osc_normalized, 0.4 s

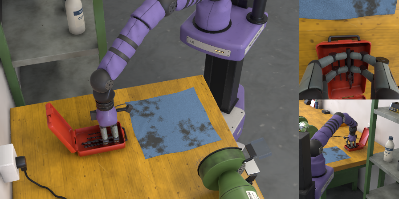R 739 -62 12, 10 10 -99, 70 70 14, 5, tips 18 -12 130, 18 10 130, -18 10 130, -18 -11 130. Camera 1510 580 1201, -60 -37 -71, -52 86 -1

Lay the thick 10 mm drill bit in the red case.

[-0.004, -0.001, 0.092, 0.005, -0.020, -0.055, 0.98, 0.000, 0.000, 0.000, 0.000, 0.012, 0.010, 0.000, 0.011, 0.011, 0.000, -0.012, 0.008]
